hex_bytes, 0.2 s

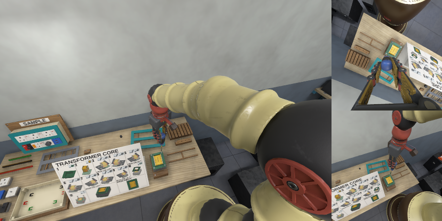R -22 614 367, 0 100 0, -71 0 -70, 31. Base. Camera 1684, 0 75 66, 100 0 0

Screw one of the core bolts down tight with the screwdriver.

8017F97FF800800800CE9800800800
